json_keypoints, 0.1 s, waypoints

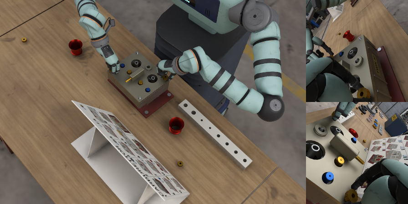R 459 -98 922, 0 0 -100, 25 97 0, 13, tips 11 21 104, 14 56 105, 6 38 58. L 354 68 925, 0 0 -100, -29 96 0, 8, tips 13 -23 104, 13 -50 106, 5 -38 52. Base. Camera 1057 512 2143, -42 -29 -86, -65 76 6
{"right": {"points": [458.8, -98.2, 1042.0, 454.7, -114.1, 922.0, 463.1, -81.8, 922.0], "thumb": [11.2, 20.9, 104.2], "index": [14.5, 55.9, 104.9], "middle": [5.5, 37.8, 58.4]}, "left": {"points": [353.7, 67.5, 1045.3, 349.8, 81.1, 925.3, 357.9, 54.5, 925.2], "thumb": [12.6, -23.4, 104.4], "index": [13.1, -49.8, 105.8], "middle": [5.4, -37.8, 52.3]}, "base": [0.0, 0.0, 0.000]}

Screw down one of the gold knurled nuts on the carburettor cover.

{"right": {"points": [459.3, -98.6, 1042.3, 455.6, -113.0, 922.3, 463.2, -83.8, 922.4], "thumb": [2.0, 24.5, 104.2], "index": [23.8, 53.0, 104.9], "middle": [5.5, 37.7, 58.5]}, "left": {"points": [354.3, 67.3, 1045.0, 350.9, 76.6, 925.0, 356.8, 57.5, 925.0], "thumb": [13.2, -34.3, 101.5], "index": [14.2, -40.9, 102.6], "middle": [5.3, -36.9, 53.1]}, "base": [0.4, 0.5, 0.000]}
